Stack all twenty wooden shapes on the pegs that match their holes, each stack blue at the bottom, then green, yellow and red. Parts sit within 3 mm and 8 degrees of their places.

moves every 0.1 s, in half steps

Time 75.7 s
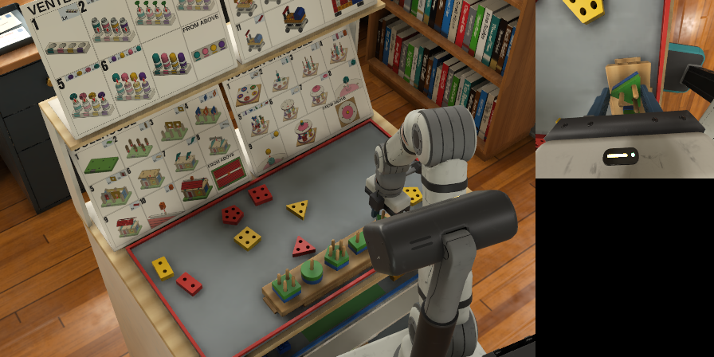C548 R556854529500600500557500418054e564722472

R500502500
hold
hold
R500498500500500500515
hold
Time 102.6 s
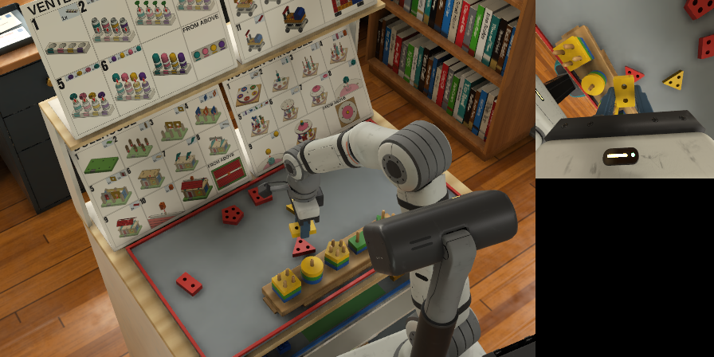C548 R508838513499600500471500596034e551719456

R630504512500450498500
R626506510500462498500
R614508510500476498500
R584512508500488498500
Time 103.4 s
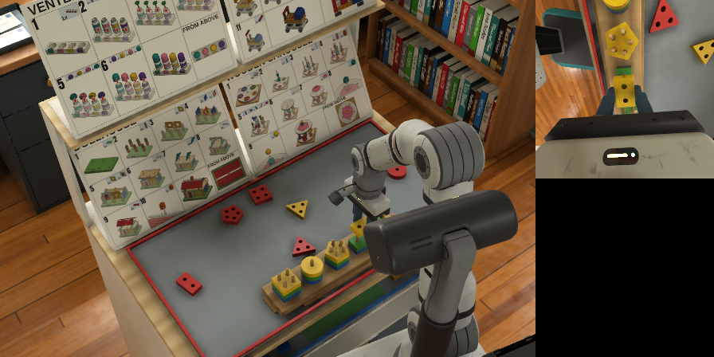C548 R541841516500600500443500582034e562716454

hold
R498506498
R496514498
R498520498500502500500
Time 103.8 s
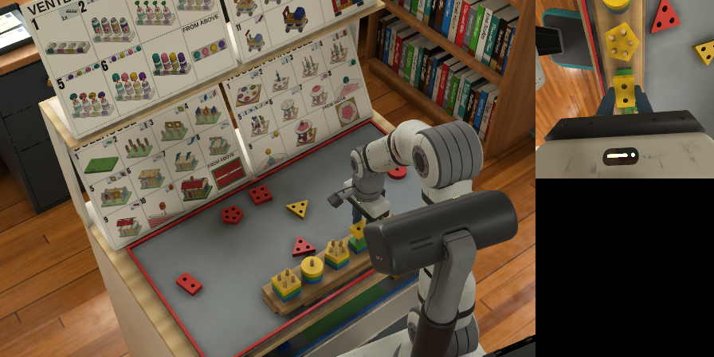C548 R541843516500600500443500582034e562717455

R500522498
R500528498
R500532500
R500528500
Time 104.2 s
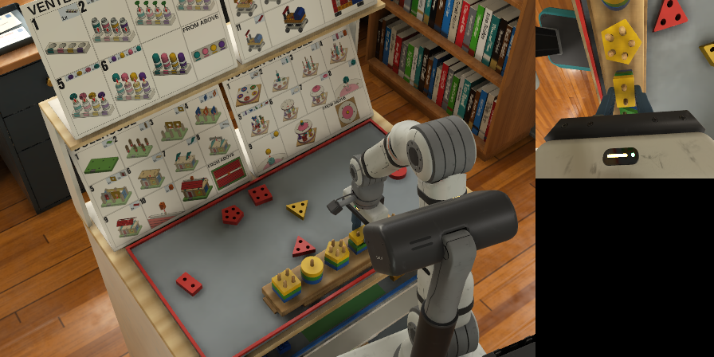C548 R541849516500600500444500583034e560718459

R500520500
hold
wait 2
R500500500500500500514
R498498500500500500510
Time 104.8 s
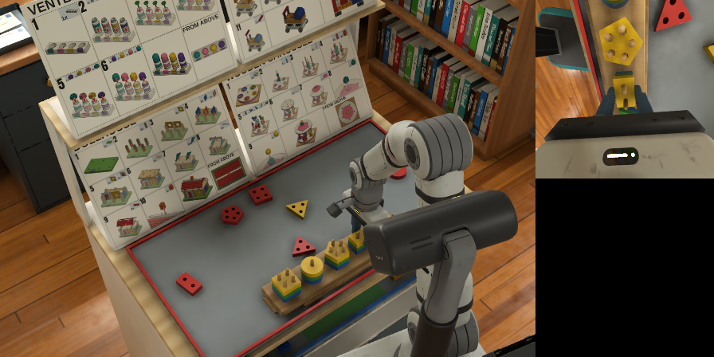C548 R541851516500600500444500583034e559719462

hold
R500496500
R502492500
R500486500
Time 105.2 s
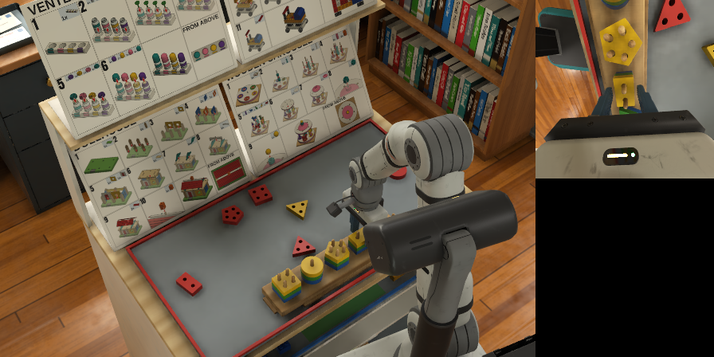C548 R541850516500600500444500583044e560719461

R500472500
R498456502500498500500
R486452512502492500500
R469460529500486500522
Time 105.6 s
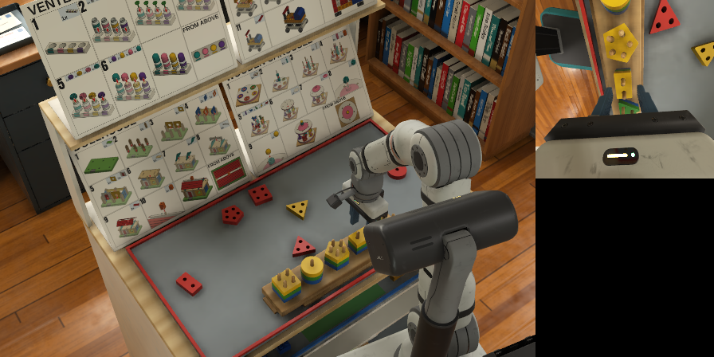C548 R540842517500600500442500581044e561717455

R443478551500472500500
R423494571500458500500
R411502580500450500500
R409504582500448500500
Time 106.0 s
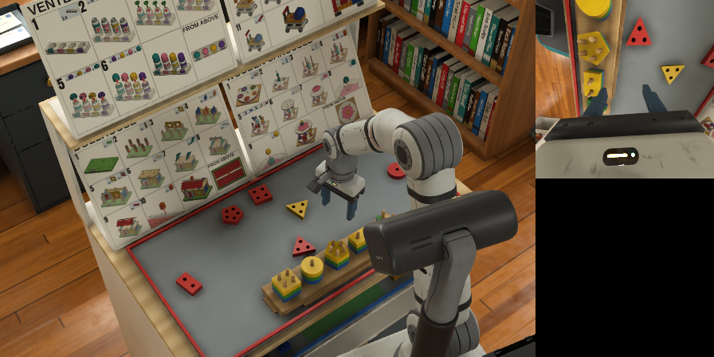C548 R525839530500600500422500562066e554721465

R409512582500448500500
R413526578500450502500
R427548567500458502500
R445560551502468502500
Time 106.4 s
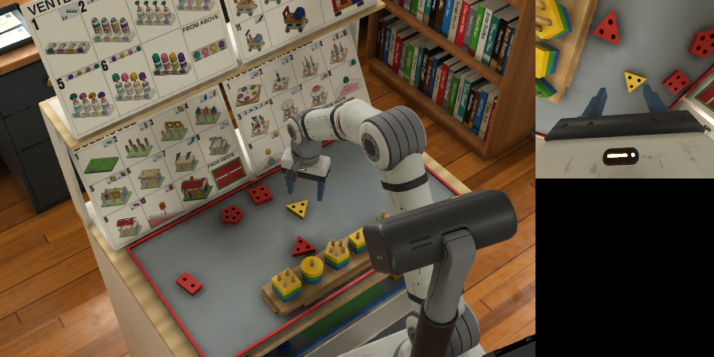C548 R506845546501600499405501531066e542731481

R467554531502482502500
R486540510
R498522502
R502506500500500500500
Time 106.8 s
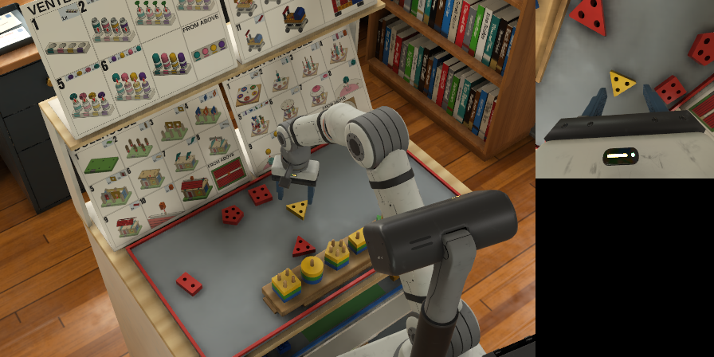C548 R502854550500600500403500523066e538737487

hold
hold
R500526498
R500550500
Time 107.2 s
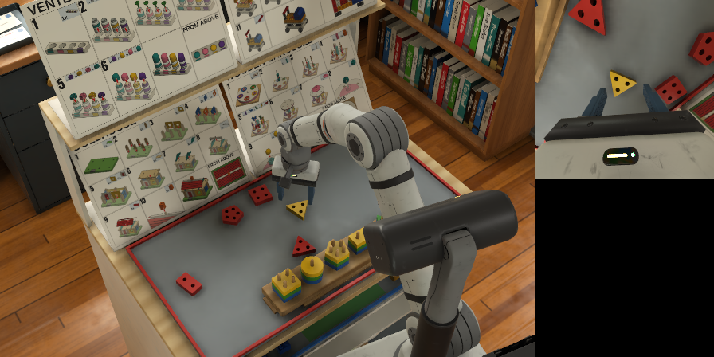C548 R502856550500600500403500523066e537738488

R498550500
R500530500502500500484
R500514498
hold
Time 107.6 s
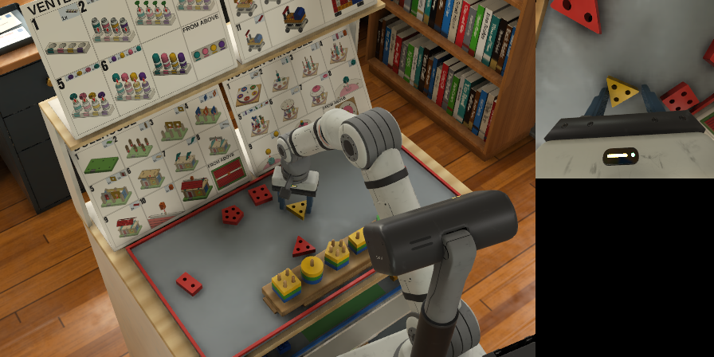C548 R502863550500600500403500523055e536741491

R500502500
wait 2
R500500500500500500496
R500496500
R500488500
R504470498
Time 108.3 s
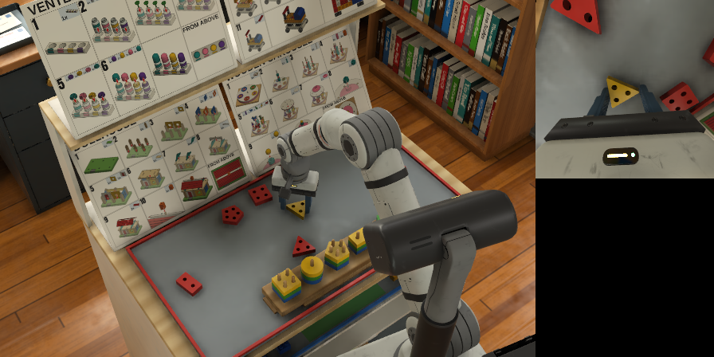C548 R502862550500600500403500523054e536741490

R508450496500502500500
R522424492500512500500
R542408485498524500500
R568414473498536500500
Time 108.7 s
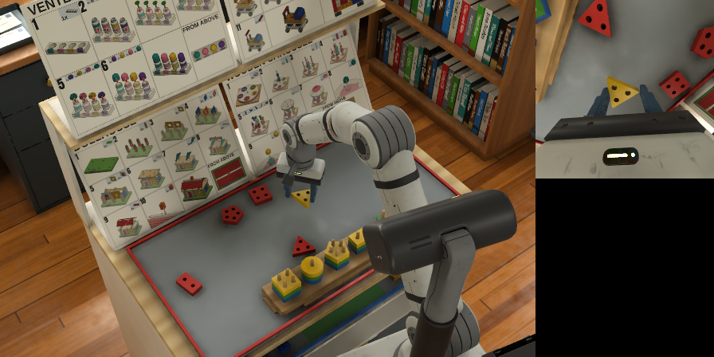C548 R507848548500600500405500531054e542733483

R589436462500544500500
R603462456500546500500
R611480454498548500500
R613494454498548498500
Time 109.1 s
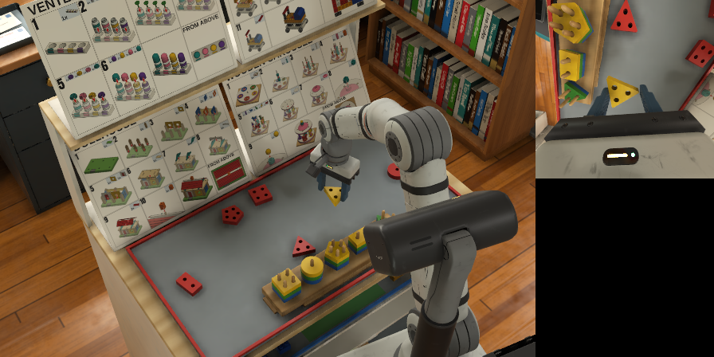C548 R528838540499600500421499561054e555723470

R613502454498546498500
R607508456500538498500
R595510460500528498500
R569512471500516498500
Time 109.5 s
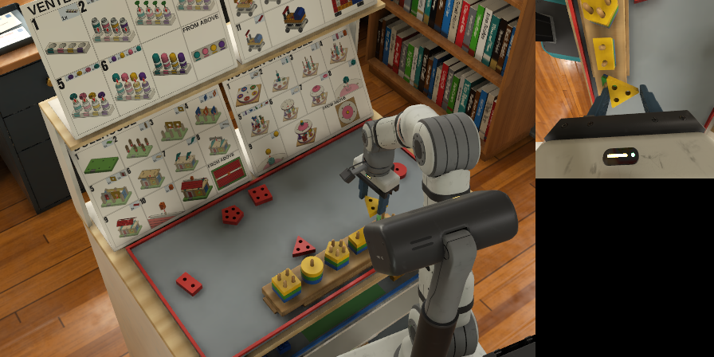C548 R550839531499600500441499581054e564719462

R542514483
R518510494
hold
hold
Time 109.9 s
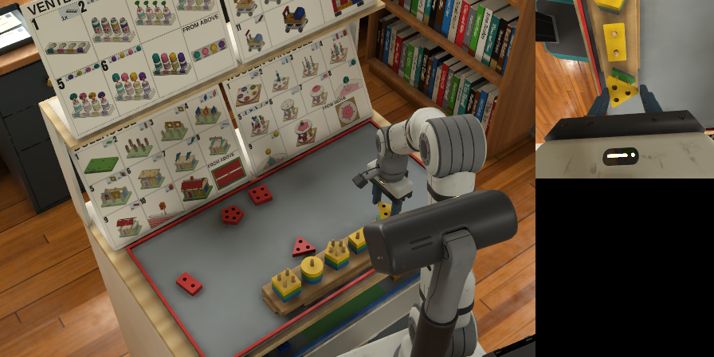C548 R556841529500600500443500582054e565718461

R500500500
R500502500
R502508502
R502514502500502500500
R500518502
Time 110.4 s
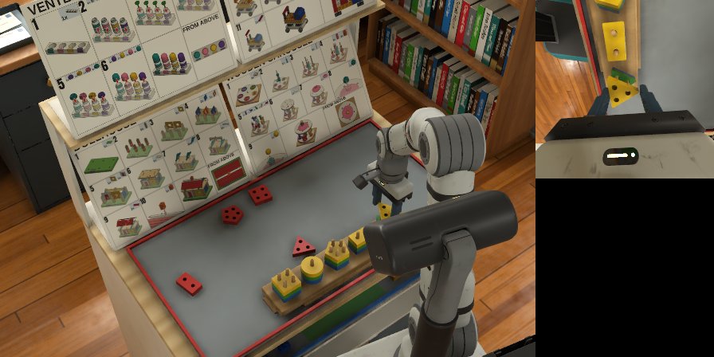C548 R556842529500600500444500583054e565719463

R500522500
R500528500
R500534500
R500530500
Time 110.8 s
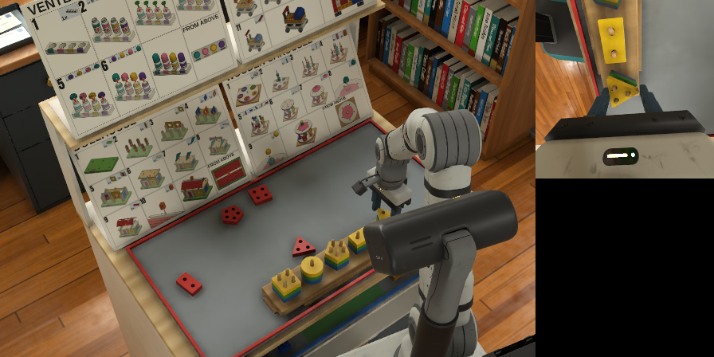C548 R556848529500600500444500583054e565721467

R500518500
R500508500
hold
hold
R500500500500500500514
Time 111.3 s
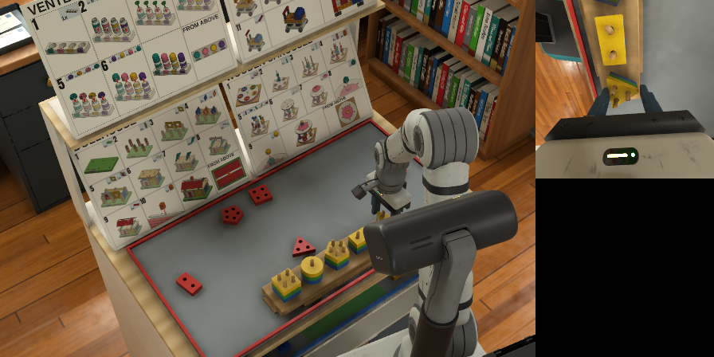C548 R556851529500600500444500583054e564721469

R500498500500500500510
hold
R500496500
R500492500
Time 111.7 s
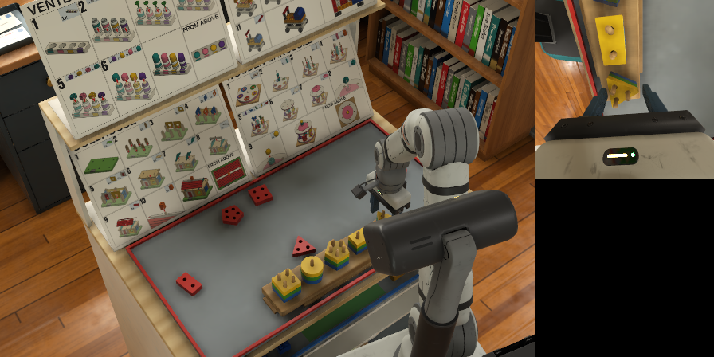C548 R556850529500600500444500583064e564721469

R500484500
R500464500
R502448506
R511452530
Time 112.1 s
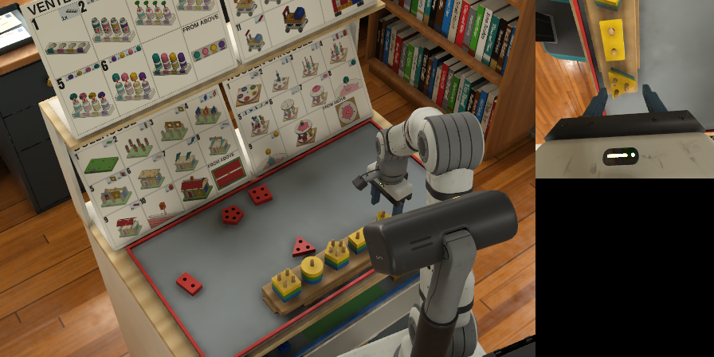C548 R556842530500600500444500583064e565719464

R521468560
R528484590
R532496603
R534502607
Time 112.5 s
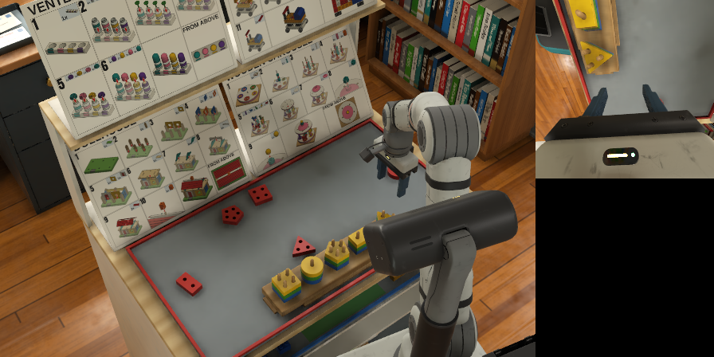C548 R562839549500600500444500583064e567723473

R534504607
R534510607
R532522605
R530542595
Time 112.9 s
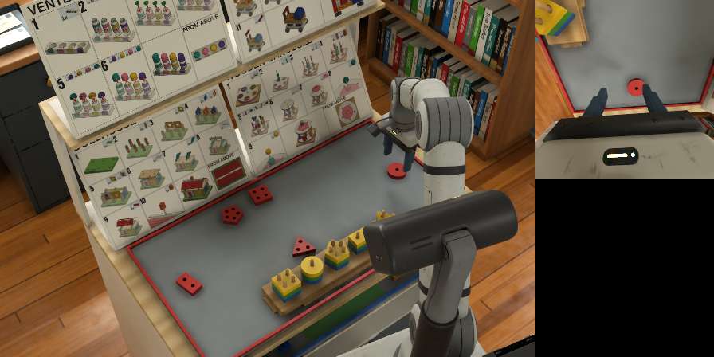C548 R569842572500600499444501583064e569734491

R525558580
R515558548
R506544520
R502522504
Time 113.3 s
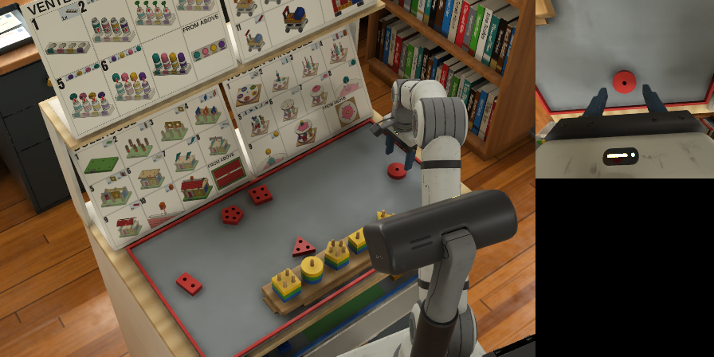C548 R572853581500600500444500583064e571744503

R500508500
hold
hold
hold
hold
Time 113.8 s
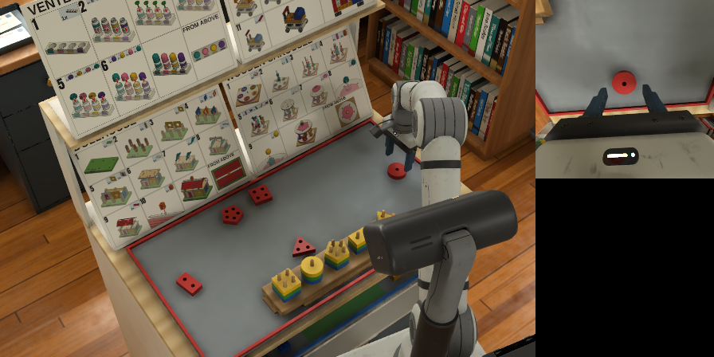C548 R572854581500600500444500583064e571745503

R500526498
R500548498
R500548500
R500532500500498500484
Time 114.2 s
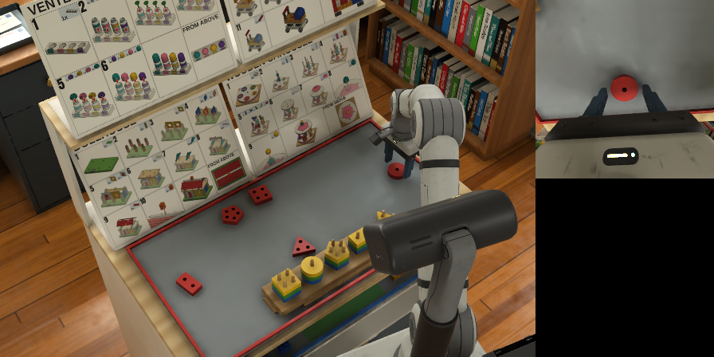C548 R572861581500600500444500583064e571748506

R500516498
R500508500
R500502500
hold
